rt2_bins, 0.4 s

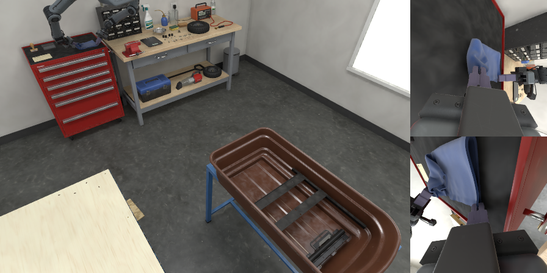R 479 -27 978, 17 70 -69, -16 -67 -72, 2. L 555 157 1020, 34 -77 -54, -36 -64 68, 4. Base. Camera -1779 1496 2049, 40 -62 -68, -84 -55 0

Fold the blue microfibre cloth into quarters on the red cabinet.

0 128 127 127 128 128 128 252 128 128 128 128 128 128 255 128 128 128
